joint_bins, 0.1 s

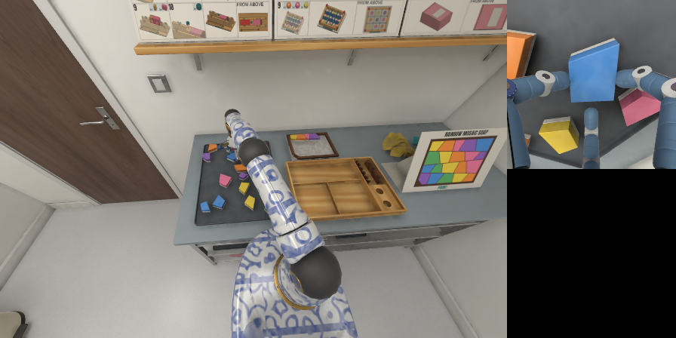R joints -23 72 -16 41 17 69 7, 673 200 27, 0 0 -100, 100 9 0, 52, tips 0 -33 138, 30 19 140, -29 17 140. Torso joints 588. Base. Camera 15 146 744, 61 -4 -79, -6 -100 0

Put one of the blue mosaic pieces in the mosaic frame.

128 128 128 128 128 128 128 58 128 130 127 128 128 128 128 128 128 128 128 128 128
